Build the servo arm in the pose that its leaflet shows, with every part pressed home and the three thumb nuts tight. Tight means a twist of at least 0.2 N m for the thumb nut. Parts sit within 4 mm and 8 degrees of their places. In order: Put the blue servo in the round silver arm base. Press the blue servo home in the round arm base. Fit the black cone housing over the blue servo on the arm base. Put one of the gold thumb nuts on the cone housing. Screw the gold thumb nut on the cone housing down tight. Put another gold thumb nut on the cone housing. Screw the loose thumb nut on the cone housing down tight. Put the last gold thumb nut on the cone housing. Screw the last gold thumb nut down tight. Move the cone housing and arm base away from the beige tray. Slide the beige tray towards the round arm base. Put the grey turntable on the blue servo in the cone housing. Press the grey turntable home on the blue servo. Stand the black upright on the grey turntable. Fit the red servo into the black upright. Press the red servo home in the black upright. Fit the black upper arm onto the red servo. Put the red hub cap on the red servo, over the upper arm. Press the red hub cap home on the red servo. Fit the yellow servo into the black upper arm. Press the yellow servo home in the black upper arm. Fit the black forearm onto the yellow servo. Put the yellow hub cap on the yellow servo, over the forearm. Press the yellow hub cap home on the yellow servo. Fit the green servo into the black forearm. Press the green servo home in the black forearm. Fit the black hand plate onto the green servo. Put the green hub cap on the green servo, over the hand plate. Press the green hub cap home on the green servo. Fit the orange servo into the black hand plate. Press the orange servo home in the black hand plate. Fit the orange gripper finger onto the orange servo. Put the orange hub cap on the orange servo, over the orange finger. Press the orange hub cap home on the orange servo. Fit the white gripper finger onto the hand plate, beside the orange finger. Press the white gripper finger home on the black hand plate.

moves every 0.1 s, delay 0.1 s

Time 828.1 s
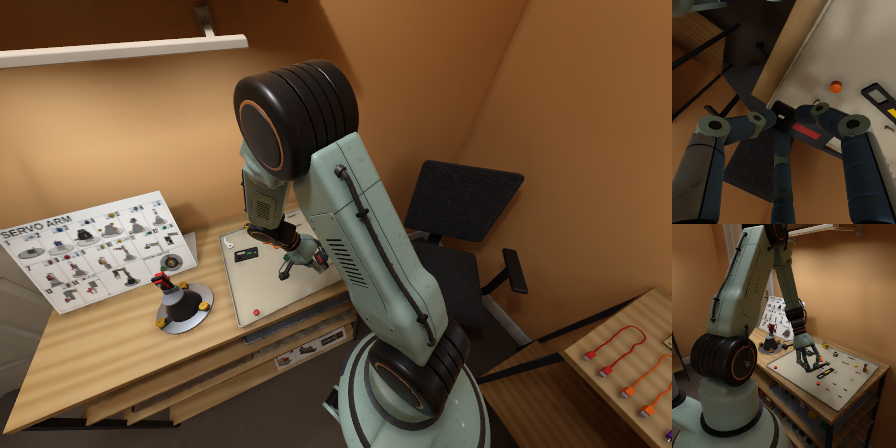C547 R481655347551585511460512591023t500482645i520510646m483507646e483525311 E452548

R476502508516496493500
R474501507516495496500
R472500506516495497500
R470500505517495498500
R470500503517495500500
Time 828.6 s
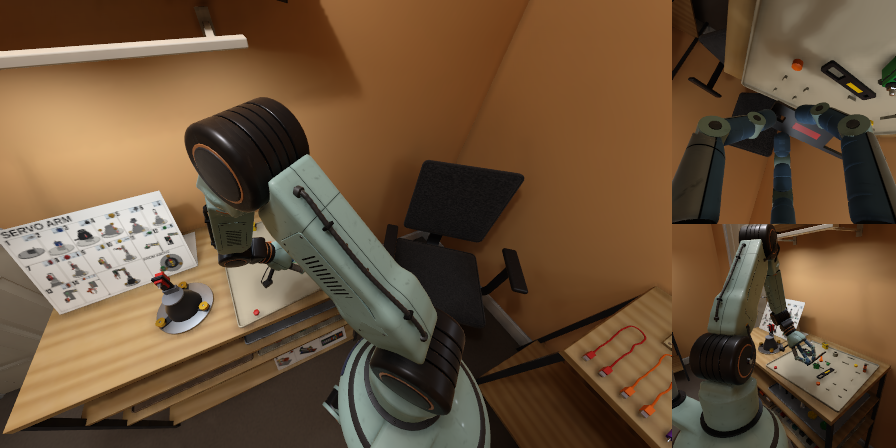C547 R467655352558572539453490588023t500482645i520509646m483507646e469533308 E452548

R468500502517494502500
R467499501517494503500
R466498499516493504500
R466499497515493505500
R465499496515493506500
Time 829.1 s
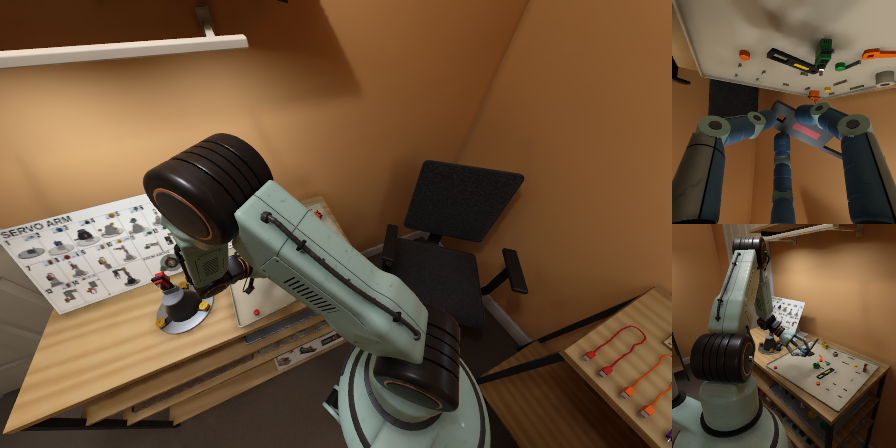C547 R448654354549557566445461574023t500482645i520509646m483507646e458541301 E452548

R466498494514493507500
R465497491514492508500
R464497490514492509500
R464498488512492510500
R464498486512491511500
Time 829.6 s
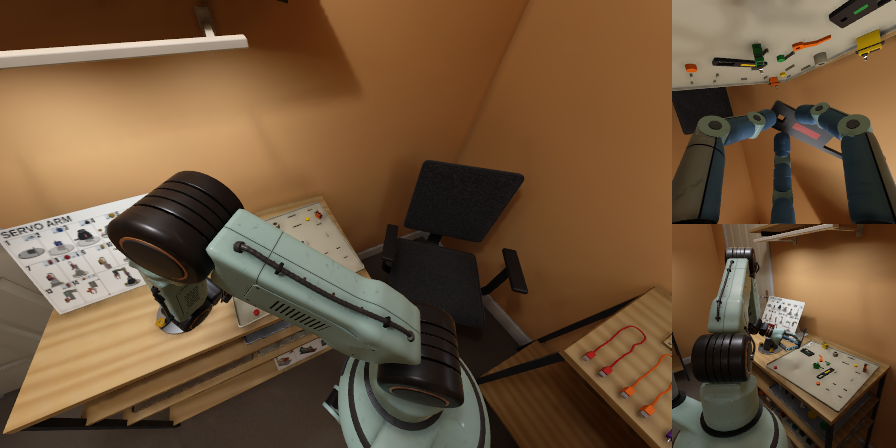C547 R428652350531543585444436553023t500482645i520509646m483507646e450548293 E452548

R466497484511491511500
R466497482510490511500
R467497481509491511500t500502499i492498497m508498496
R468498479509491512500t500503499i491497496m509497496
R469497478508490513500i492498497m508498496
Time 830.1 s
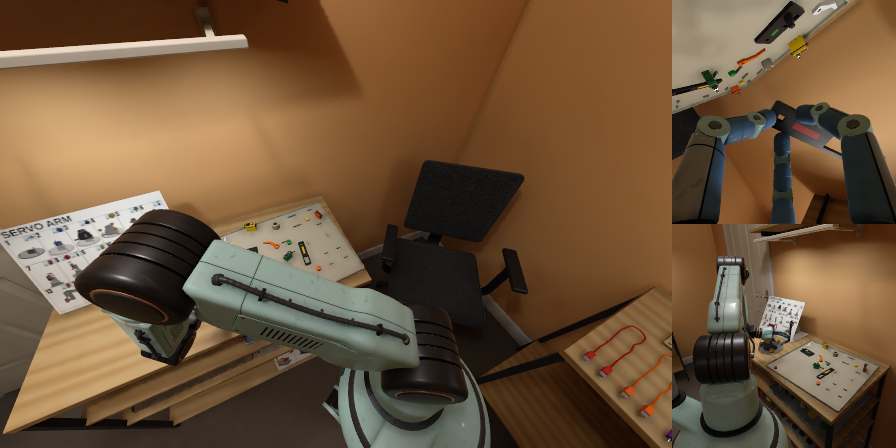C547 R409650341509530595453417530023t500482645i520509646m483507646e444554283 E452548

R470497476507490513500i491497496
R470497475506490513500m509497496
R470497472506489513500
R472497471505489513500t500504498i490497496m510497496
R474497471504490513500
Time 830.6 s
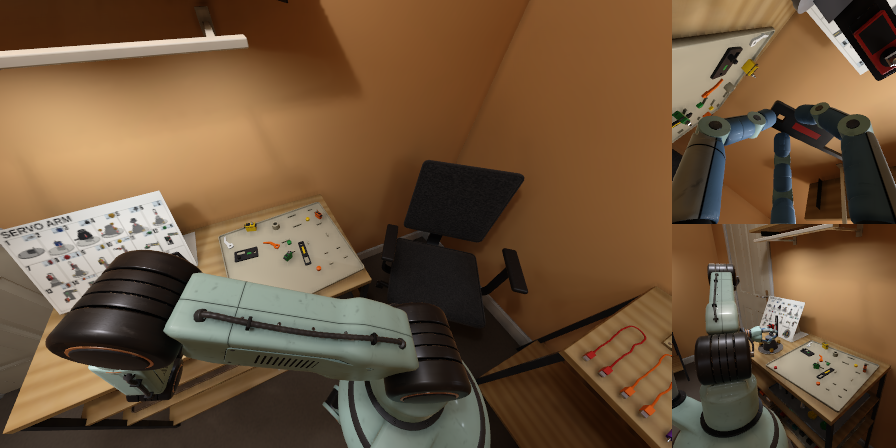C547 R391648327484516597472405511023t500482645i520509646m483507646e440560273 E452548

R475496470504490513500
R476497469503489513500t500502499i492498497m508498497
R477497474503489512500t500501500i494498498m506499498
R479498484502491510500i493498497m507498497
R483499496501494507500t500502499i492498497m508498496
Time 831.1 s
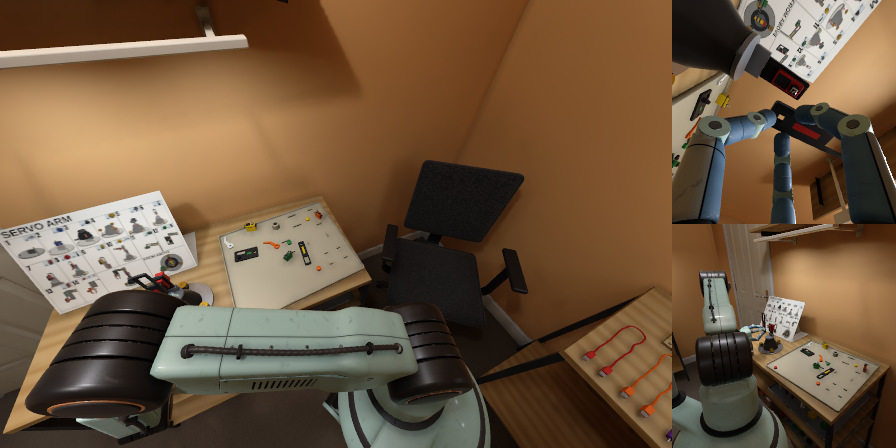C547 R377646312463504593494400502023t500482645i520509646m483507646e438565264 E452548

R487499505501497504500t500503498i491497496
R491500508501498502500m509497496
R496500507
hold
R500500501
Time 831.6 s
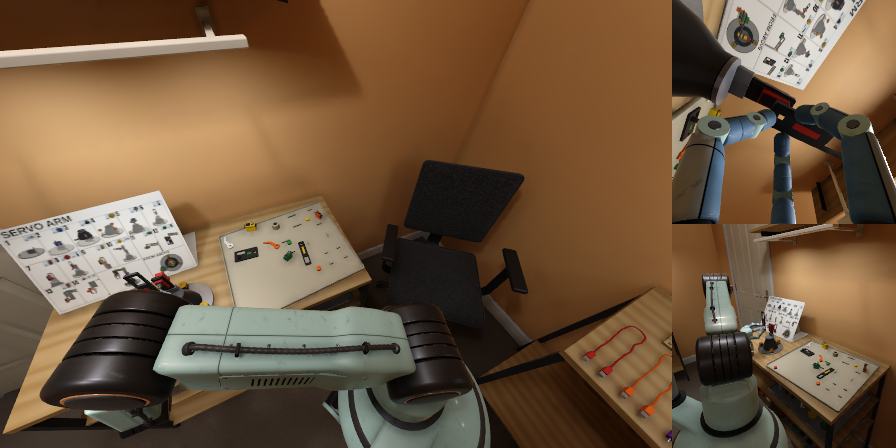C547 R371646314459501591500400501023t500482644i520509646m483507646e437568266 E452548

hold
hold
R500500502501500499500
R500500504502501499500
R499501506503501499500
R499502507504501499500
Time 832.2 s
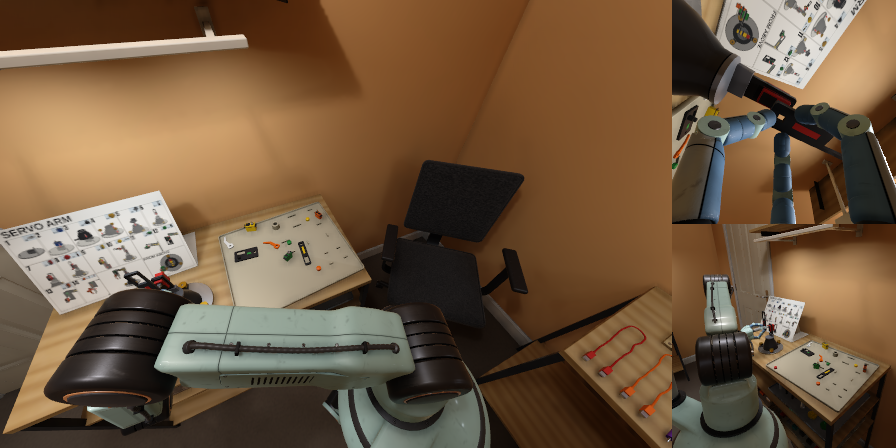C547 R371646315460499592499400499023t500482644i520509646m483507646e436569266 E452548

R500502506504501499500
R500501505
R499500503501500500500
hold
R500500500
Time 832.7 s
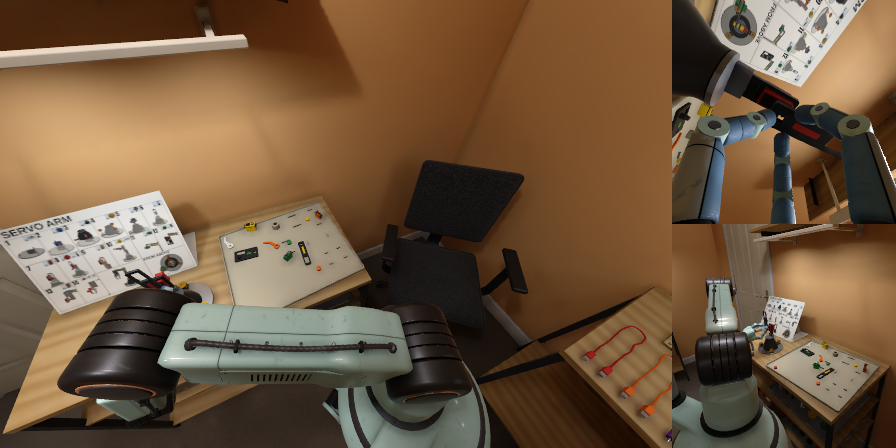C547 R371646318461496592497400494023t500482644i520509646m483507646e435572268 E452548

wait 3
R499499501501501500500
R499499502
R499500503
R499501503
R499501503
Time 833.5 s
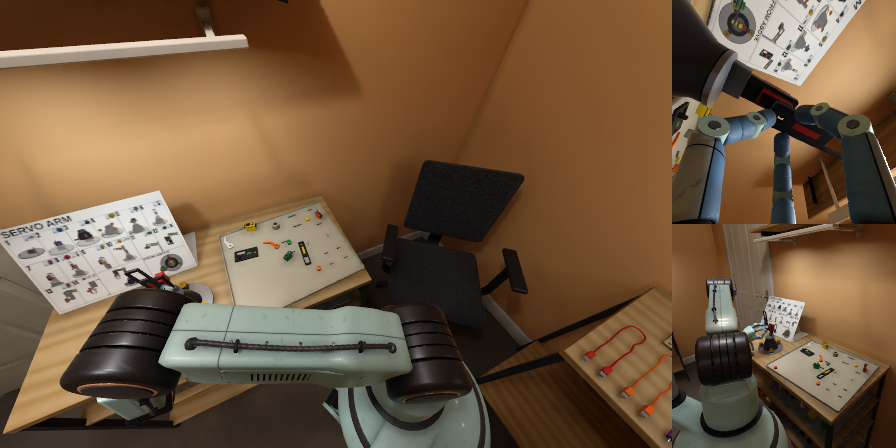C547 R371646318461495592497400493023t500482644i520509646m483507646e435573268 E452548

R499500502
R499500501
R499500501
hold
R500500502
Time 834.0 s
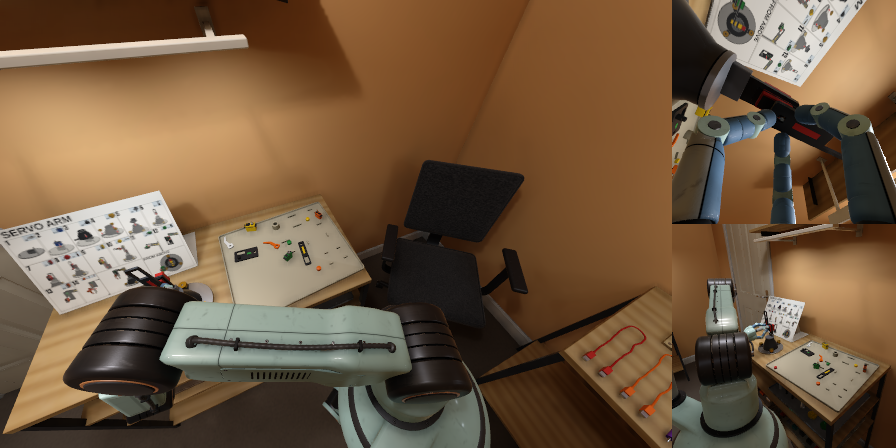C547 R370646319461495592497400493023t500482644i520509646m483507646e435573269 E452548

R499500502
R499500502
R499500502
R499500503t500504499i490496496m510497496
R500500500
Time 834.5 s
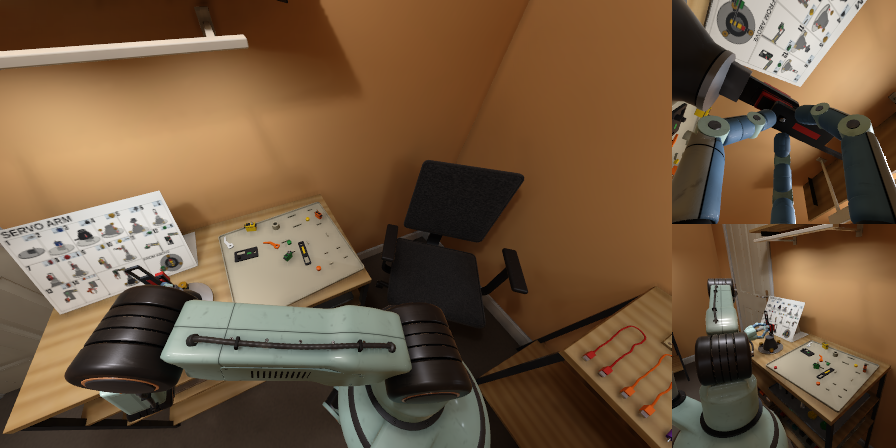C547 R370646320461495592497400493023t500482644i520510646m483507646e435573270 E452548

hold
hold
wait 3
Rt500502499i491497497m509497496
Rt500498500i496500498m503501498
Rt500492501i502503500m496505500
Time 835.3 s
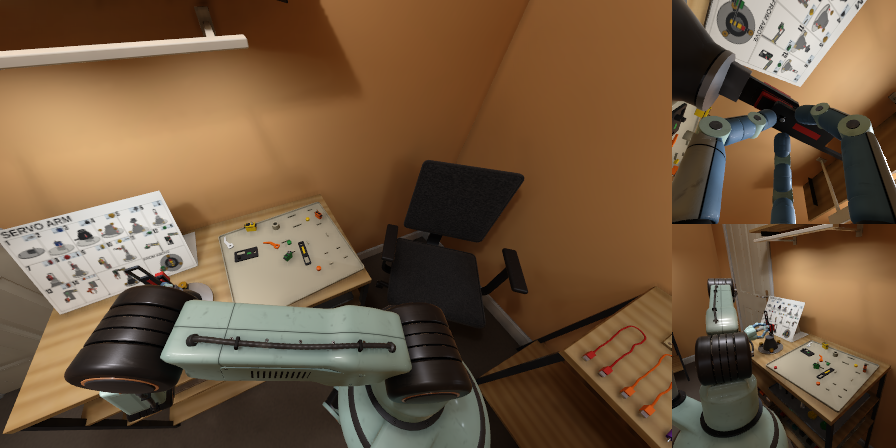C547 R370646320461495592497400493023t500483645i520510646m483508646e435573270 E452548

Rt500490502i504504501m493506501
Ri505504502m493506502
Rt500496501i503502501m496503501
R500501499
R501501498
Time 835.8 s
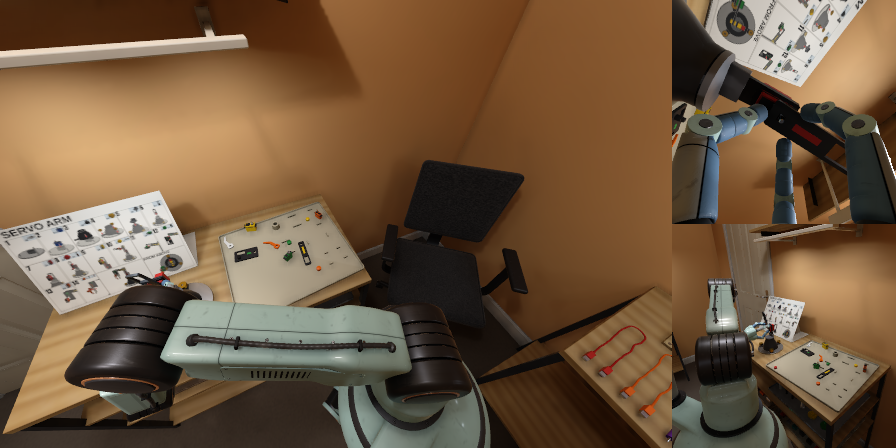C547 R370646320461495592497400493039t500472647i524514647m476514647e435573270 E452548

R502500495
R504500490
R506501487
R507501485
R506500486
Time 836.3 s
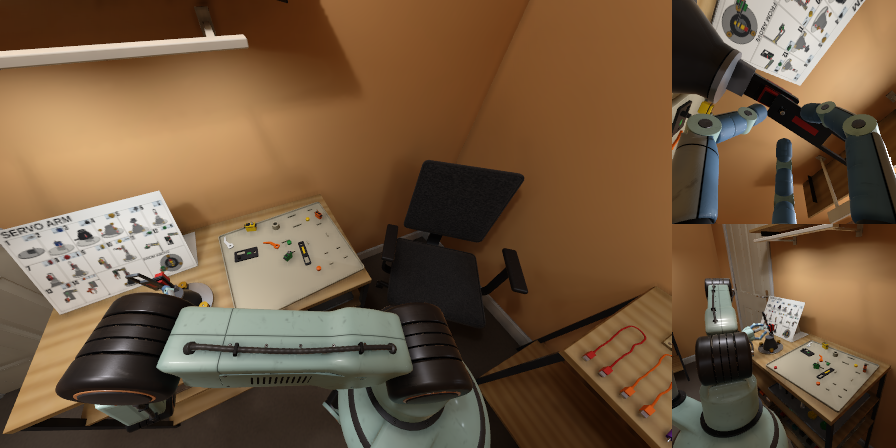C547 R372647315461495592497400493040t500472647i524514647m476514647e435573267 E452548

R505500488
R503501492
hold
hold
hold
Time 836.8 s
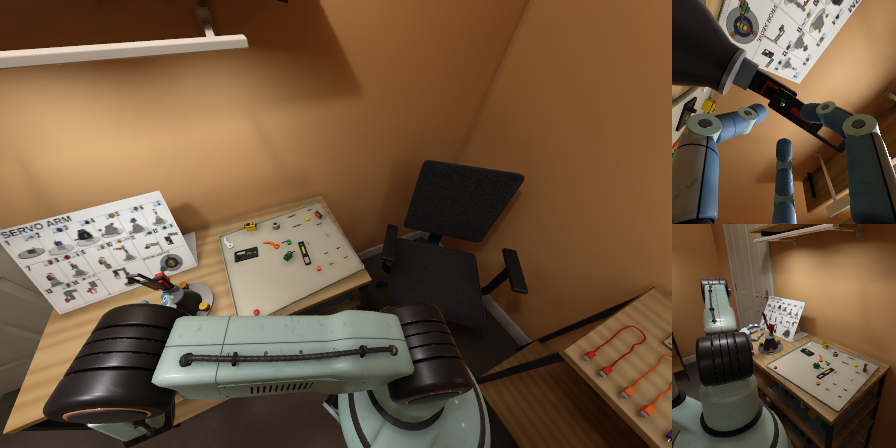C547 R374647311461495592497400493040t500472647i524514647m476514647e435572263 E452548

Rt500511500i490495500m509494500
R500500501499500500500t500512500i489494500m511494500
R499500503t500513500i489494500m511494500
R498500504499500499500t500505498i494496497m506496497
R497500504498500499500t500514494i482490490m517490490
R497499505t500505498i494496497m506496497
